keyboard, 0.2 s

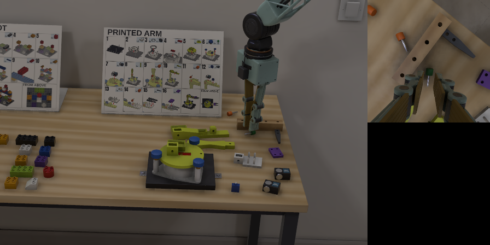R 258 961 1776, 0 100 0, 48 0 -88, 21. Base. Camera 1813, 2 48 88, 100 -4 0

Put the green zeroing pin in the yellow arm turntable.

> f3
